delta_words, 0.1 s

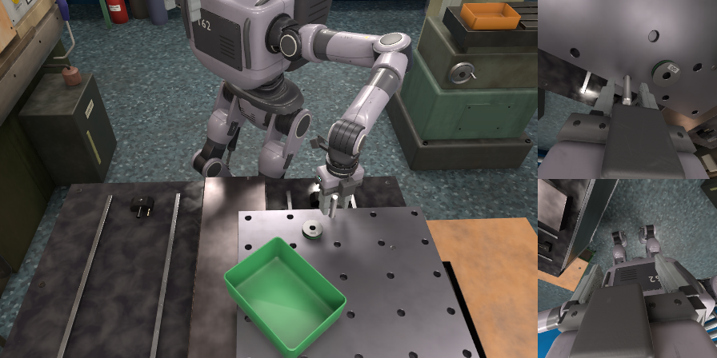R -224 449 1053, 0 100 0, -73 0 68, 94. L 158 729 621, 0 100 0, -94 0 -35, 42. Camera 769, 0 72 70, 100 -1 0

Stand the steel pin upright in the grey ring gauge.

L left 1 tipaway 0 close 40
